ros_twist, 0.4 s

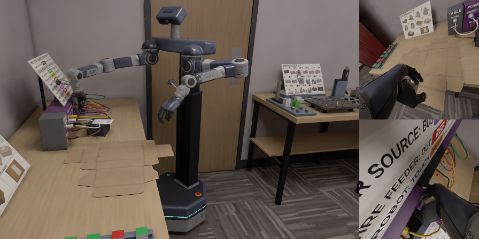R 636 -212 124, 21 36 -91, -46 -78 -42, 10, tips 15 34 124, 25 59 125, 7 59 126, -10 43 56, -22 42 51. L 381 332 172, 2 -21 -98, -100 -9 0, 28, tips 15 -26 124, 24 -68 125, 6 -69 125, -10 -40 66, -21 -39 60. Base. Camera 1221 1361 667, -63 -69 -35, -74 67 2

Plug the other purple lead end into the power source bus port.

right_twist: {linear: {x: 0.015, y: -0.013, z: 0.002}, angular: {x: 0.00, y: 0.00, z: 0.00}}
right_gripper: {position: 0.000}
right_thumb: {thumb_x: 0.000, thumb_y: 0.000, thumb_z: 0.000}
right_index: {index_x: 0.000, index_y: 0.000, index_z: 0.000}
right_middle: {middle_x: 0.000, middle_y: 0.000, middle_z: 0.000}
right_ring: {ring_x: 0.000, ring_y: 0.000, ring_z: 0.000}
right_little: {little_x: 0.000, little_y: 0.000, little_z: 0.000}
left_twist: {linear: {x: -0.001, y: 0.001, z: 0.000}, angular: {x: 0.00, y: 0.00, z: 0.00}}
left_gripper: {position: 0.028}
left_thumb: {thumb_x: 0.000, thumb_y: 0.000, thumb_z: 0.000}
left_index: {index_x: 0.000, index_y: 0.000, index_z: 0.000}
left_middle: {middle_x: 0.000, middle_y: 0.000, middle_z: 0.000}
left_ring: {ring_x: 0.000, ring_y: 0.000, ring_z: 0.000}
left_little: {little_x: 0.000, little_y: 0.000, little_z: 0.000}
cmd_vel: {linear: {x: 0.000, y: 0.000}, angular: {z: 0.000}}
